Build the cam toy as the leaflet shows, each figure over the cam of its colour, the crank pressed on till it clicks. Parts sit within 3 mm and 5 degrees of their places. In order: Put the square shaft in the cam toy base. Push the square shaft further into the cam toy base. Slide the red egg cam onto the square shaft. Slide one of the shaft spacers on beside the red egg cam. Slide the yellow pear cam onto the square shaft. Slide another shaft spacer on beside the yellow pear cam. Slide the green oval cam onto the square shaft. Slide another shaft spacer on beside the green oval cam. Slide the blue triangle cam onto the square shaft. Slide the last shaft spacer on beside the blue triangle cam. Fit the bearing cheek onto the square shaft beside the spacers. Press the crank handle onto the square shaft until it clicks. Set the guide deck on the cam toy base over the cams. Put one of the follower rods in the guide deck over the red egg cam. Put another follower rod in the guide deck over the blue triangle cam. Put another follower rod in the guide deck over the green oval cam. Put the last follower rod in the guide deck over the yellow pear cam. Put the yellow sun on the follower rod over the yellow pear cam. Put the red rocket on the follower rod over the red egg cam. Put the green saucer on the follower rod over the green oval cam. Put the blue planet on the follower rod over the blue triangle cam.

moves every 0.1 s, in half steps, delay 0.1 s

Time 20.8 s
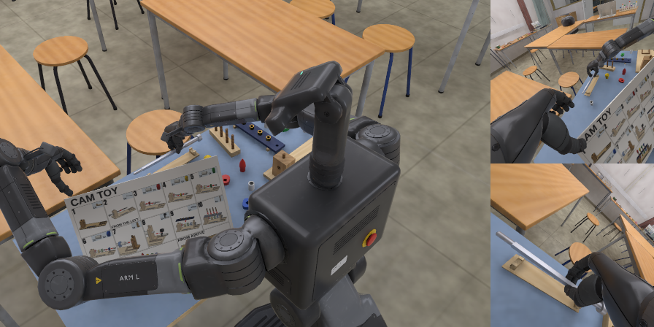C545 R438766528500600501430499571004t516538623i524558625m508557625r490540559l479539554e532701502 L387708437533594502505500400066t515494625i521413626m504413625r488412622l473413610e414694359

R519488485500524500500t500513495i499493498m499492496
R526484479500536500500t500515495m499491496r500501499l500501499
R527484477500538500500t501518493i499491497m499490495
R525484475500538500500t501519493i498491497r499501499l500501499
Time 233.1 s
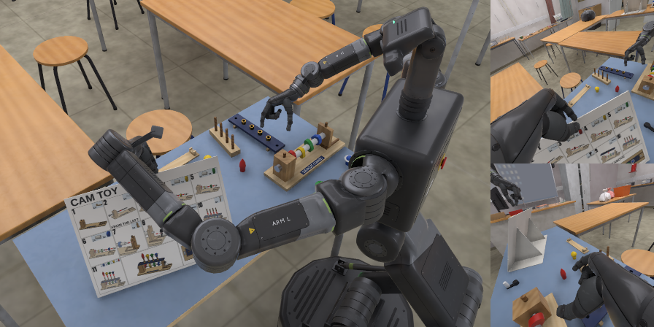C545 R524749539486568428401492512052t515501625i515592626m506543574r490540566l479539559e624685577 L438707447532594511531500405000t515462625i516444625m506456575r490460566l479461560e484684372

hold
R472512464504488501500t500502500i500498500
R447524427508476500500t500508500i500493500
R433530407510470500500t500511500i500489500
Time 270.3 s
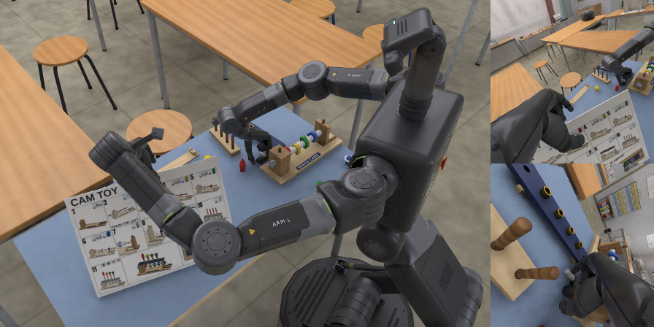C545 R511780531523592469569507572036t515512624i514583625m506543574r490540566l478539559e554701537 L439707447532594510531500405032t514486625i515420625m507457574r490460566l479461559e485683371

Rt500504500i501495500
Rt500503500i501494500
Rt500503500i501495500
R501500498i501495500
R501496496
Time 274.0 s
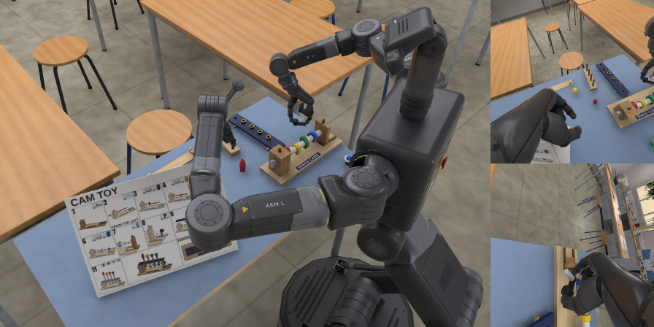C545 R548760562488592462599513498026t515520624i515577625m507545563r490543556l478542551e601685575 L488719484545589507566472431006t515470624i516440626m507457574r490460566l479461559e481683386

R559484539499536502500t501518496 L552588536508486490500t500495500
R561486530498536500500 L552588534509486487500t500495500i500501500e503550522
R559488522500536500500i502482497 L550590535509488487500t500497499i500504499
R558492508500538502500 L548592535511490487500t501489496i502513495m500500498r500500498l500500498
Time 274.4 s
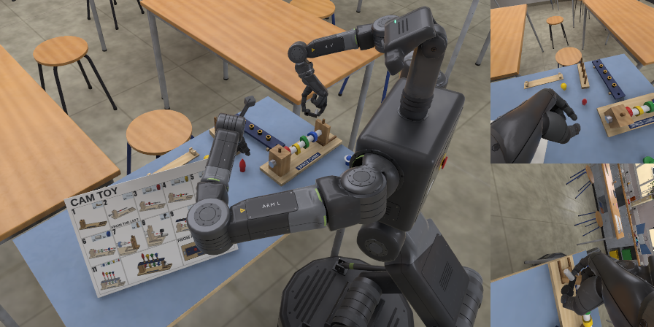C545 R560757571476591466595514472026t515520624i515577625m507545563r490543556l478542551e617684577 L499738493551585516571470436000t515464624i516444626m507457574r490460566l479461559e481694390

R555498497499538502500 L548592535513490484500t500497499i500503499m499500500r500499500l501500500
R554504478499536502500 L550592533512490483500t501491497i501507497m500500499r500500499l500500499
R550510463499536502500 L550594533514490480500t502484494i503514494m500500497r500500497l500500498e524572521
R547514451499536502500t501516497i502483497 L539574525511492485500t502481492i503518491r500500497l500500497e520556516
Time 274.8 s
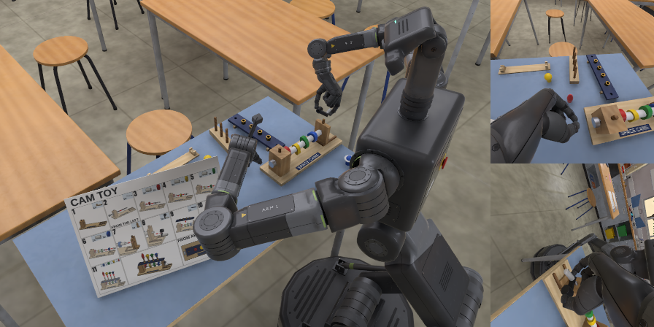C545 R571757571467591474584515448026t515520624i515577625m507545563r490543556l478542551e634684576 L509757501558577526571466439000t515460623i517449624m506457573r490460565l479461559e484708395

R546518445499534502500 L519536512t502483493i501517492m500500497r500500497
R532524449498528500500 Lt501486494i497513493m500500497r500500497l501499498
R513532462500516500500 L500498498t500504502i497494502m500500504r500500502l500500502
R499528478500506500500 Lt501504502r500501503l500500502
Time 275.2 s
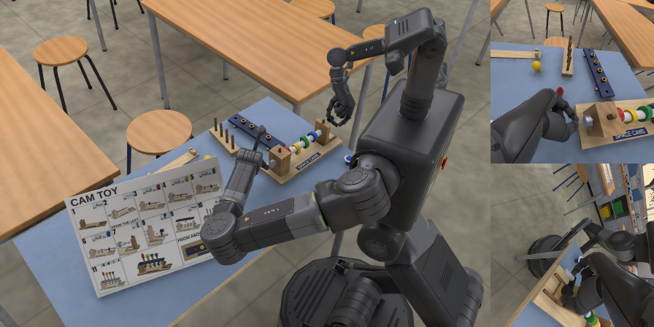C545 R580761562460590482569516429026t515520624i515577625m507545563r490543556l478542551e649684573 L515767505563572531571464440000t514458622i519450624m506456569r490460561l479461556e486715398

R496514491 Lm500500505
Li498498500r500500502l500500502
L500498498502500500500i499500500
hold
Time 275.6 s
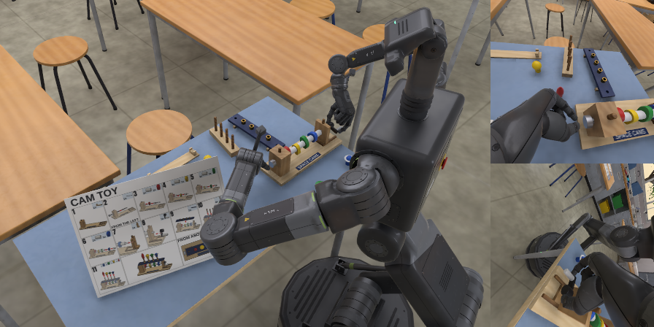C545 R579766559460590483567516427026t515520624i515577625m507545563r490543556l478542551e648685573 L515767505562572531571464440000t515462624i517444626m506457574r490461564l479461558e487715398

Lr500499501
hold
R500498498
R497498497
hold
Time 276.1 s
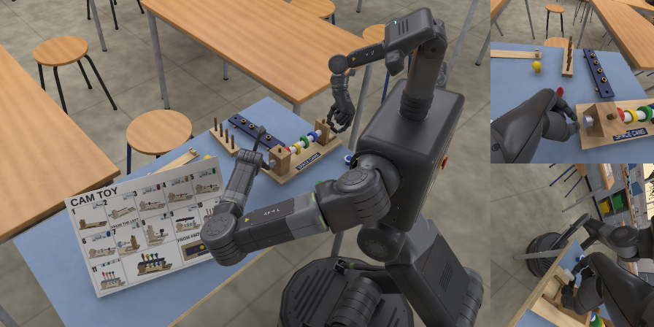C545 R580766559460590483567516427026t515520624i515577625m507545563r490543556l478542551e648685573 L515767505563571532571465439000t515462624i516444626m506457574r490460566l479461559e487715397

R497498497
hold
hold
hold
R497496497502500500500 L509496504
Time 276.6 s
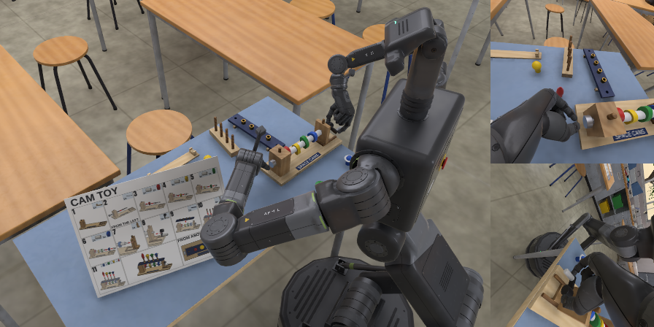C545 R579766559460590483567516427026t515520624i515577625m507545563r490543556l478542551e648685573 L515767505563571532571465439000t515462624i516444626m506457574r490460566l479461559e487715397

R492494494501498498500 L519494510
R490494492503498497500 L519494512
R492496492503498497500 L515496509
L509498504
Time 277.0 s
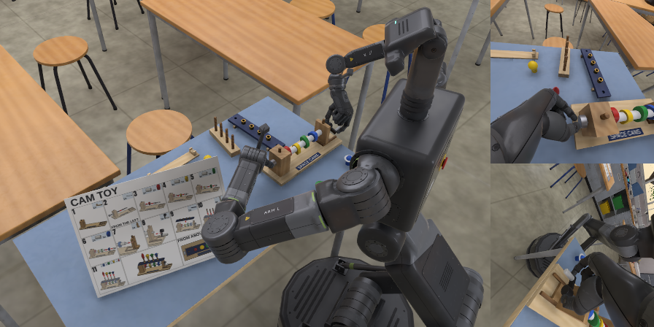C545 R578765558461591484568516428026t515520624i515577625m507545563r490543556l478542551e646685573 L518766507562571532571465439000t515462624i516445626m506457574r490460566l479461559e487716399

R499496496 L504498501
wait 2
Lt502501500
R499498496
R496498493 Lt503501501
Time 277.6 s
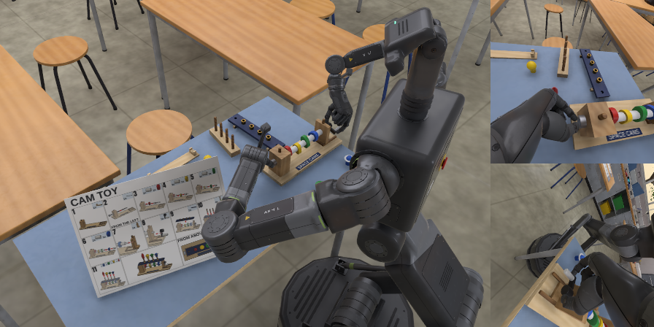C545 R577765558462591484568516428026t515520624i515577625m507545563r490543556l478542551e646685573 L518766508562571532571465439000t513462624i516445626m506457574r490460566l479461559e487716400

R493498489
R491498490 Lt504501501
R494498491
hold
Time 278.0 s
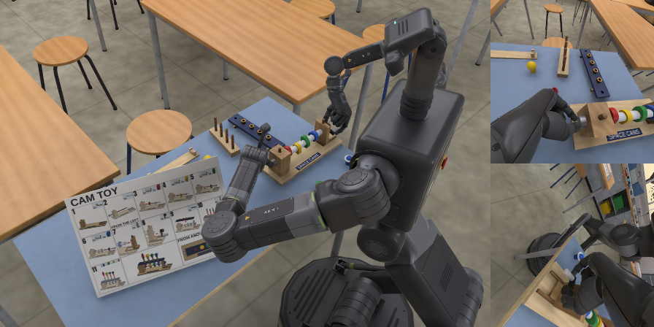C545 R576765556462591484568516428026t515520624i515577625m507545563r490543556l478542551e645685574 L518766507562571532571465439000t514461625i516445626m506457574r490460566l479461559e487716400

hold
Lt504501500
Lt505502500
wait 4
Lt505501501
hold
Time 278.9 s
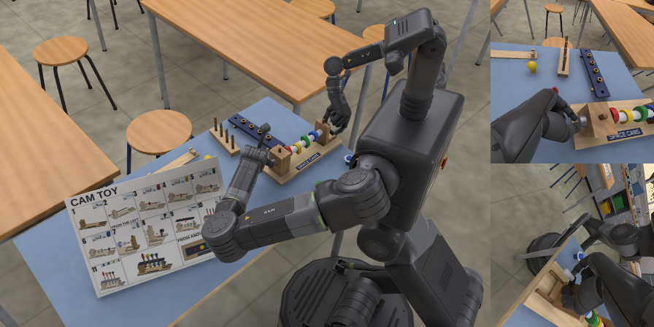C545 R576765556462591484568516428026t515520624i515577625m507545563r490543556l478542551e645685574 L518767507562572532571465439000t514462624i516445626m506457574r490460566l479461559e487716400

hold
R497498495498502500500
R493498489499502502500
R491498488499502502500t502516497i502484497
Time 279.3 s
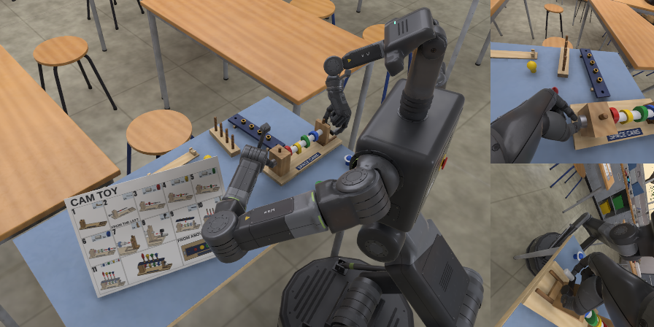C545 R575765555462591484568516428026t515520624i515577625m507545563r490543556l478542551e644685574 L518767507562572532571465439000t515462624i516445626m506457574r490460566l479461559e487716400

R491498488499502502500
R494498491499500502500 Lt506501501
R499498494499500502500 Lt506501500
R501498498t499519496i501483497
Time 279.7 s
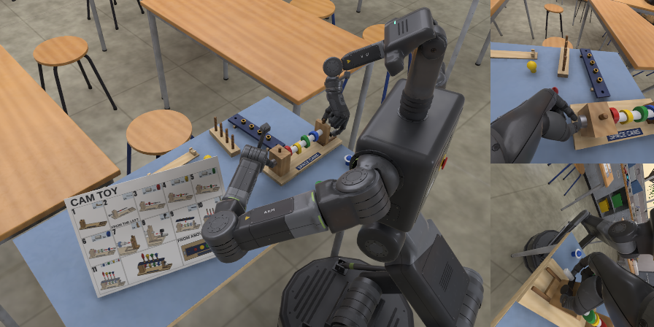C545 R574765554460590483566516427026t517519624i515577625m507545563r490543556l478542551e644686574 L518767507562572532571465440000t515462625i516445626m506457574r490460566l479461559e487716400

R502498501i501482497 Lt506502500
R505498505
R508498506t500518496
Rt501517497i502483497
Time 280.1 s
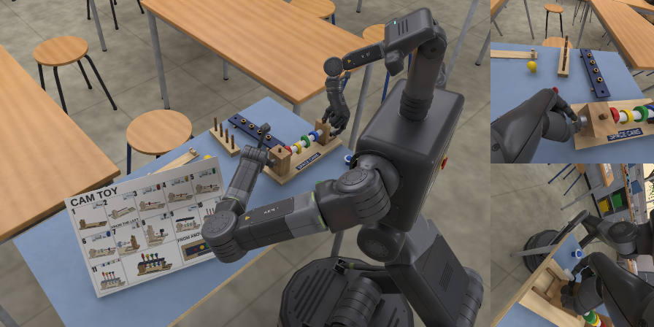C545 R574765554459590483566516427026t516520624i514577625m507545563r490543556l478542551e645686574 L518767507562572531571465440000t515462624i516445626m506457574r490460566l479461559e487716400

Rt501515497i502485497
R502498500i502486498 Lt504501501
Rt500514498i502487498
Rt500513498 Lt503501501
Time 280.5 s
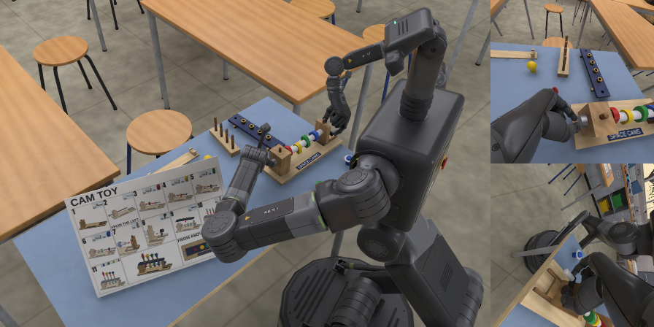C545 R575765555459590483566516427026t516520624i514577625m507545563r490543556l478542551e645685574 L518767507562572532571465439000t516462624i516445626m506457574r490460566l479461559e487716400

R499498496t500514498 L504498501
R494498493500498500500 L507498502t503501500
R494498491500496500500
R494498491t500513497i501488498 Lt503501500
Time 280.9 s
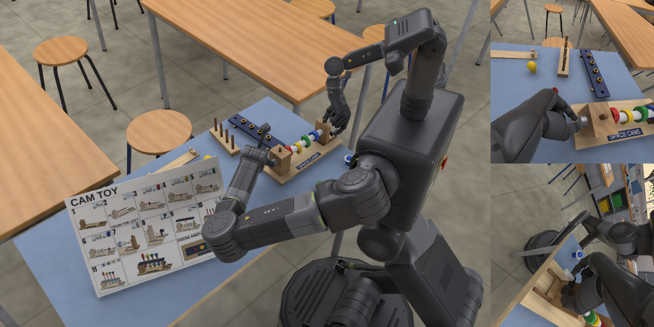C545 R575765555459590483567516427026t516519625i515577625m507545563r490543556l478542551e645686574 L518766508562572532571465440000t516462625i516445626m506457574r490460566l479461559e487717401

R494498493500498500500
Rt500512498
Rt500516497i501485498
Rt500520496i502481497
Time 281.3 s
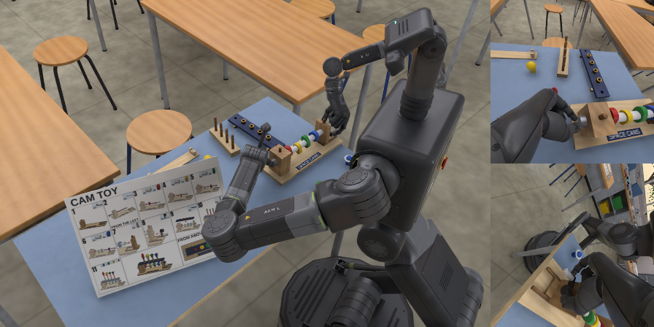C545 R574765554460590482568516428026t516519624i515577625m507545563r490543556l478542551e644686574 L518766508562572532571465439000t515462624i516445626m506457574r490460566l479461559e487717401

Rt500521495i502481496
Rt500520496i502482496
Rt499518497i501483497
Rt499517497i501484497
R502498500499502502500
R505498503497502505500t499516497i501486498
R505498503t500514497i501487498 Lt505501501
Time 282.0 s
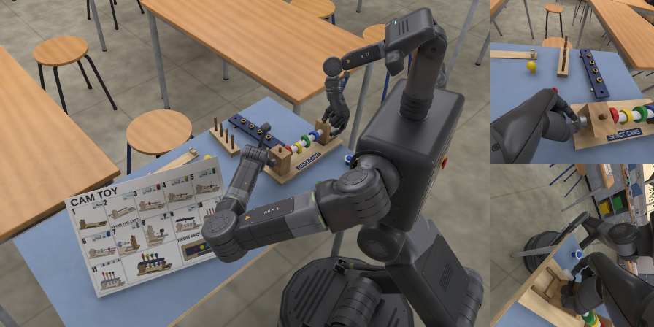C545 R574765554460590482568516428026t516519625i515576625m507545563r490543556l478542551e644686574 L518766508562572532571465439000t515462624i516445626m506457574r490460566l479461559e487717401

R502498501t501513498i501488498
Rt501512498i501489498 L504498501t504501501
Rt501511498
hold
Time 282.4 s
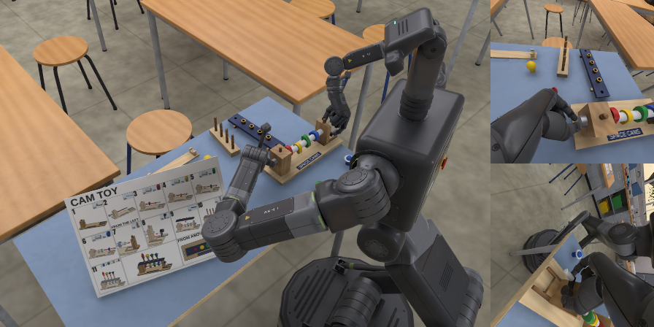C545 R574765555458589481567516428026t515519624i515577625m507545563r490543556l478542551e645686574 L519766508562571532571465439000t516462625i516445626m506457574r490460566l479461559e487717401

R502498500t501513497i501488498
R505498503t501515497i501486498 Lt503501500
R507496502t501517497i502485498
R504496501t502518496i503483497
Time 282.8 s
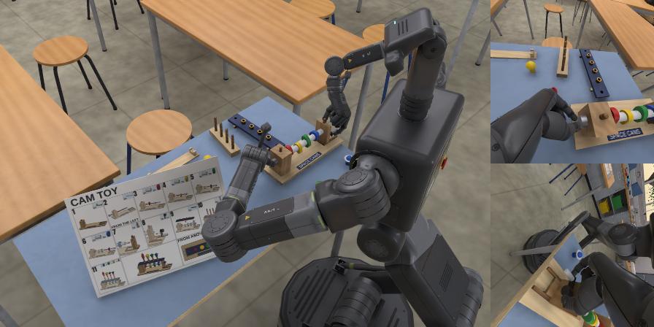C545 R575765555458589481567516428026t515520624i514577625m507545563r490543556l478542551e645686574 L519766508562571532571465439000t516462625i516445626m506457574r490460566l479461559e487717401

Rt502517497
Rt502515497i502484497 Lt501501500
hold
R501498498t502514497i501485497 L499498496
R497498495i501486498 L491494490t500501500
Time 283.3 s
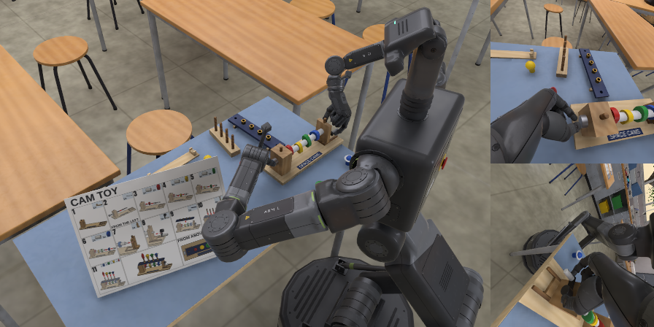C545 R575765555458589481567516428026t515520624i515577625m507545563r490543556l478542551e646686573 L519766508563571532571465439000t517462624i516445626m506457574r490460566l479461559e487717401

R491498490 L483490480t499500500
R486498487 L475488475t498499500
R484498485t502516497i502485497 L473488476
R483498484t501517497i502483497 L473488476
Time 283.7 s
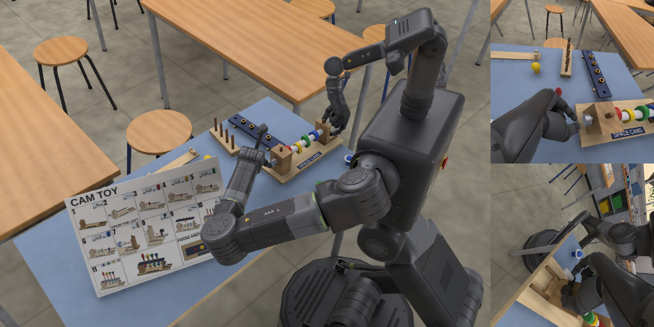C545 R574765554458589482567516428026t516520624i515577625m507545563r490543556l478542551e645686574 L516765505562571532571465439000t516463625i516445626m506457574r490460566l479461559e487715397

R481498482t500519496i501481496 L476488477
Rt500521495i501479496 L483492484
Rt500522495
Rt500521495
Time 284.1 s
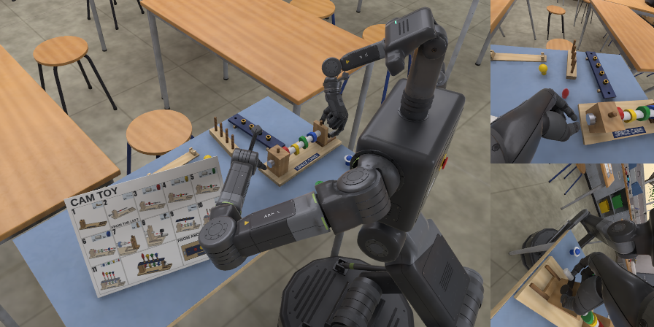C545 R572765552458589482567516428025t516520624i515577625m507545563r490543556l478542551e643686574 L512763501562571532571465439000t515462625i516445626m506457574r490460566l479461559e486713393

Rt500519496i502481496
Rt500518496i502482496
Rt500517497i502483497
R500500498t500516497i502484497
R502500501t501517497i502483497
R505500503
R505500503i502484497
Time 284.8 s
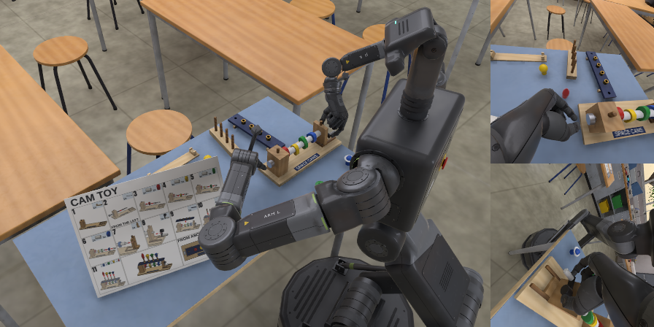C545 R572765552458589481567516428026t516520624i515577625m507545563r490543556l478542551e643686574 L512763501562571532571465439000t515462625i516445626m506457574r490460566l479461559e486713393

Rt500516497
Rt500515497i501485498
Ri501486498
Rt501514498
Rt501510498i501489498 L497492497
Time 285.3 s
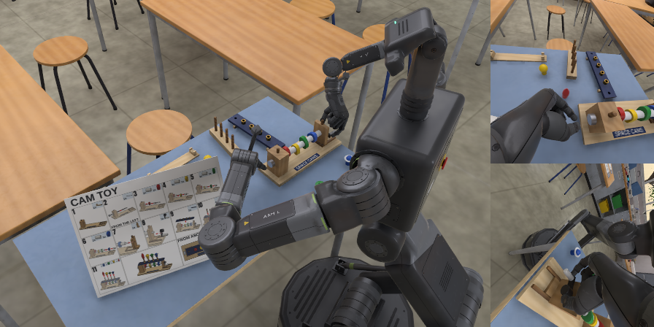C545 R572765553458589481567516428026t515520624i515577625m507545563r490543556l478542551e643686574 L512763501562571532571465439000t515462625i516445626m506457574r490460566l479461559e486713393

R500498498t500503500i500496500 L490454492494504508500e486462503
Rt500499500i500501500 L480410486489510515500e475432506
Rt500499500i500501500 L475388484488512517500
R501494498t500499500i500502500 L475390482485512516500
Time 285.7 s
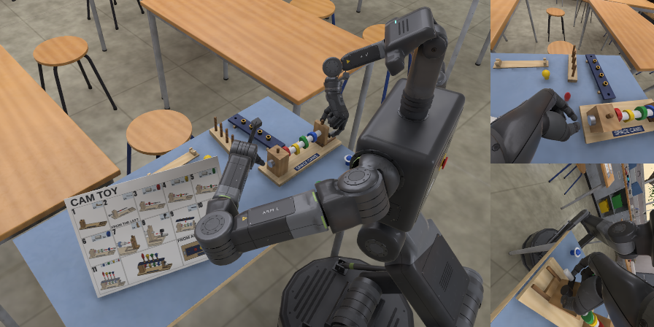C545 R572765553458589481567516428028t515518625i514578625m507545563r490543556l478542551e643686574 L509754500559576527571466439000t515462625i516445626m506457574r490460566l479461559e483705393

R508470500t500498500i500502500 L474390480487514516500
R515446502500502500500t500493500i500505500m500500502r500499501l500499501 L474390478489514513500
R504438499499510496500t500488500i500510500m500499506r500499502 L474392478491514513500e492430502
R486442495499518494500i501508500r500498506l500499504 L470394481492514510500
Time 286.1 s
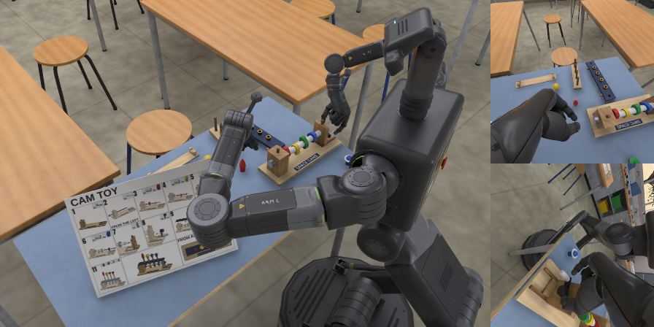C545 R574760553458589481567516427032t515515625i514581625m507545563r490543556l478541551e647685573 L503732495552584515569468435000t515462625i516445626m506457574r490460566l479461559e480691394

R465448490496526491500i501504500m500500506r500499504 L463402474494516510500
R450456488495532489500m500500506r500498506l501499506 L456420466496516507500
R443462487495536489500r500499505e464490511 L444440456500518506500
R442468490495536489500l501499504 L433458449501518506500
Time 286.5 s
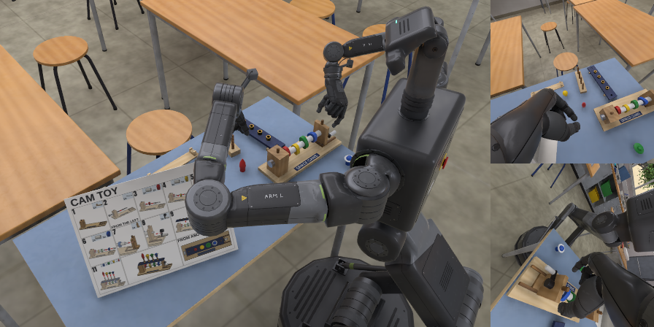C545 R568749552461591486554511416045t515506625i515588625m507544571r490541561l478540555e645683574 L496713490547588506564470429000t515462625i516445626m506457574r490460566l479461559e479680393

R443478494495536489500 L421478439504518507500
R443486496495536489500r500500501 L413490433504518507500e511502446
R442496500495536489500 L408496430506518507500
R442504506498536490500 L410496430508518508500
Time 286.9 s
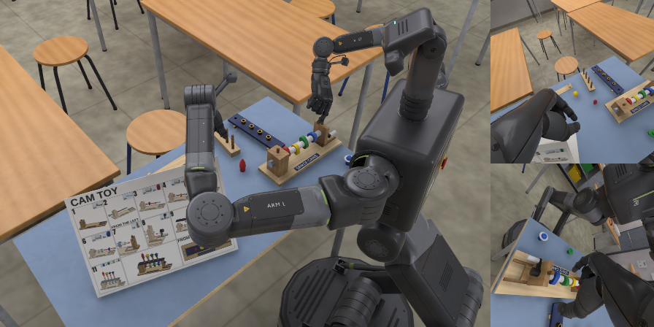C545 R556745552466594493531504405046t515505625i515588625m507544574r490540566l479539559e636681576 L480707478544590502556475421000t515462625i516445626m506457574r490460566l479461559e481680383

R442514508498536490500 L411498432510518508500
R443518510496536491500 L413496431513520509500
R444524514495536489500 L414498429515522511500
R444530516495536489500 L414496429517522512500
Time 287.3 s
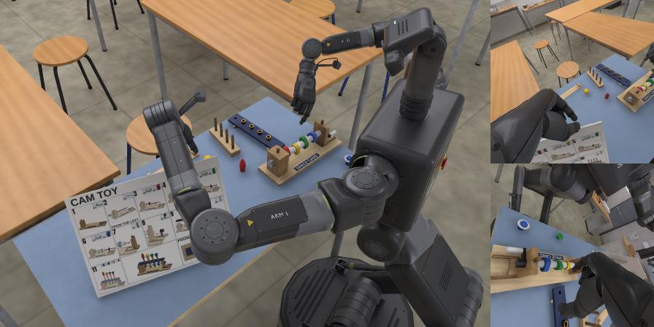C545 R544748554473596498505499400046t515505625i515588625m507544574r490540566l479539559e627682577 L460707464539592503546483413000t515462625i516445626m506457574r490460566l479461559e483682375

R442532517497536488500 L412496427517520512500e505502486
R442532517498536490500 L417496434517520510500
R444530514498536490500 L450496457512514507500
R444530516496538491500 L483498484
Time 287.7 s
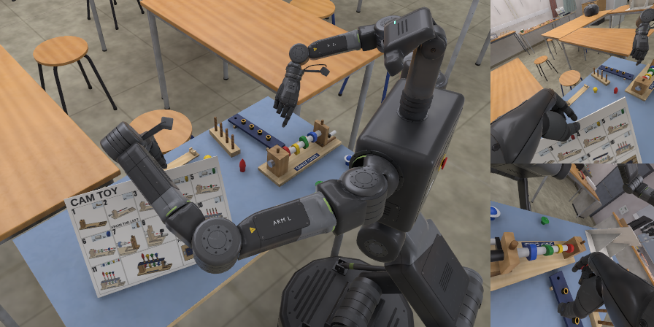C545 R532755558481598501479497402046t515505625i515588625m507544574r490540566l479539559e616685577 L441707450533594509533498406000t515462625i516445626m506457574r490460566l479461559e484683372

R444528516496536491500
R447528518496536491500
R447528518498536490500
R445530518497536488500 L502498500
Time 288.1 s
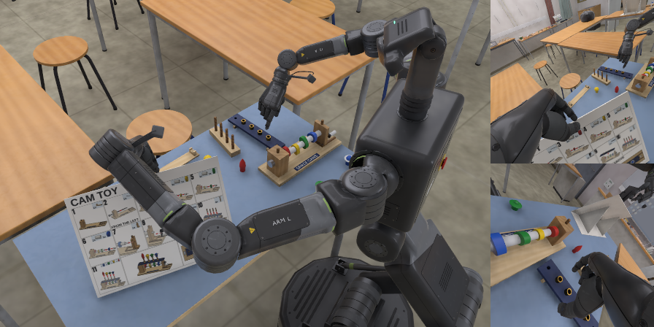C545 R520761561490599501454496411046t515505625i515588625m507544574r490540566l479539559e606688576 L439707448532594511530501405000t515462625i516445626m506457574r490460566l479461559e484684372

R442530517497536488500
R446526514496534491500
R467516508499522496500
R490504502500508500500
